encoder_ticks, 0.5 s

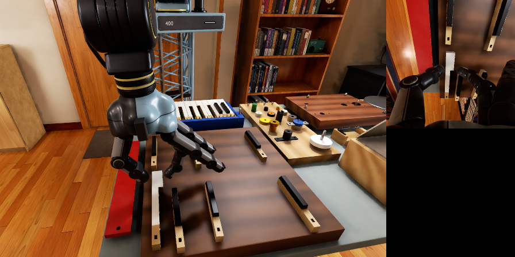R joints 30 64 9 70 -5 48 -97, 819 -321 48, 2 8 -100, 25 96 8, 29, tips 0 -27 175, 30 123 159, 0 25 178, -30 125 157. Torso joints 580. Camera 1136 -387 337, -78 37 -51, 42 91 1
2385,2771,2152,2849,1993,2589,940,29,0,-27,175,30,123,159,0,25,178,-30,125,157,580

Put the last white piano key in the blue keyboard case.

2385,2789,2152,2846,1990,2573,940,29,0,-27,176,30,125,157,0,24,178,-30,124,157,580
